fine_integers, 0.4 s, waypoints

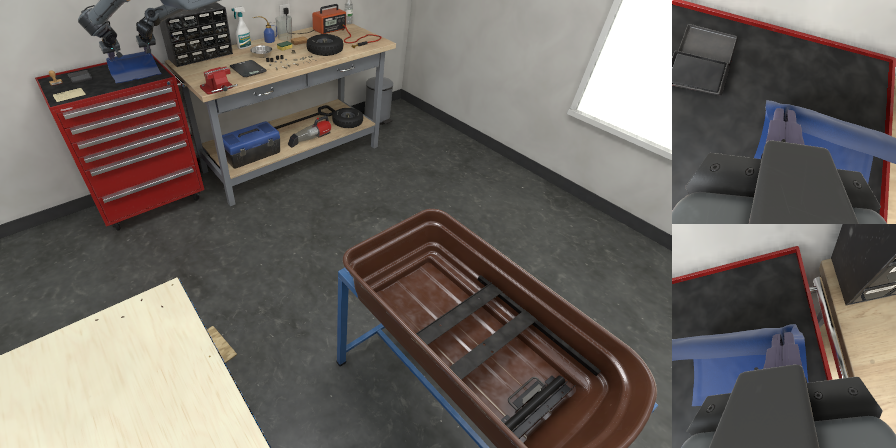R 572 -49 1081, 59 -26 -76, -40 -92 1, 4. L 663 128 1079, 59 -20 -78, -32 -95 0, 3. Base. Camera -1779 1496 2049, 40 -62 -68, -84 -55 0
57175,-4941,108057,27593,-5740,10121,356,66287,12768,107938,28279,-4696,9824,341,0,0,0

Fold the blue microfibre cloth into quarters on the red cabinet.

53972,-3242,105515,27972,-6003,9447,291,63428,14268,105350,28638,-4779,9109,0,3,7,1
